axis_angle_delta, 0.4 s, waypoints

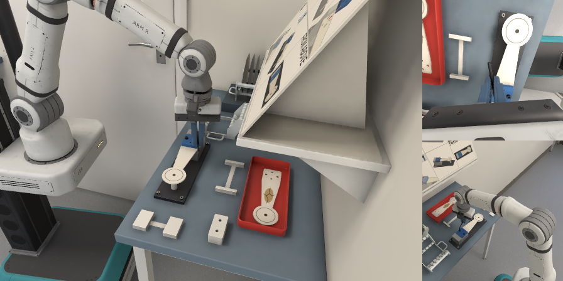R 573 -100 99, 2 0 -100, -99 -12 -2, 5. Camera 663 -742 553, -7 82 -57, 99 12 4

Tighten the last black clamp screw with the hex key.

position: -1.9 -0.1 -0.1; rotation: -0.01 0.02 -1.00 19.7; gripper: 0.0
